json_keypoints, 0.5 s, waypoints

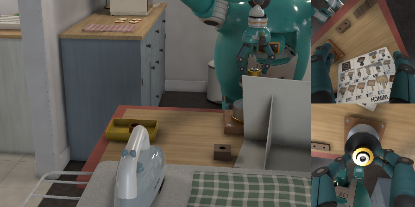R 406 -148 207, 0 0 -100, 4 -100 0, 50, tips 0 -35 145, 12 32 147, -12 32 147. L 479 151 304, 0 0 -100, 75 67 0, 126, tips 0 75 145, 12 -74 147, -12 -74 147. Camera 1777 -532 610, -93 4 -35, 4 100 0
{"right": {"points": [406.4, -148.8, 326.6, 404.8, -113.3, 206.7, 407.5, -183.5, 206.5], "thumb": [0.0, -35.3, 145.4], "index": [11.5, 32.1, 146.9], "middle": [-11.5, 32.0, 147.2]}, "left": {"points": [478.8, 151.3, 423.5, 533.4, 199.9, 303.6, 424.4, 102.5, 303.5], "thumb": [0.0, 75.1, 145.4], "index": [11.5, -74.1, 146.5], "middle": [-11.5, -74.1, 146.5]}}

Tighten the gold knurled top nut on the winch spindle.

{"right": {"points": [406.8, -148.9, 326.5, 399.6, -113.3, 206.7, 413.4, -183.7, 206.4], "thumb": [0.0, -35.2, 145.4], "index": [11.5, 34.7, 146.1], "middle": [-11.5, 33.9, 146.2]}, "left": {"points": [478.8, 151.3, 423.5, 533.4, 199.9, 303.5, 424.5, 102.5, 303.4]}}
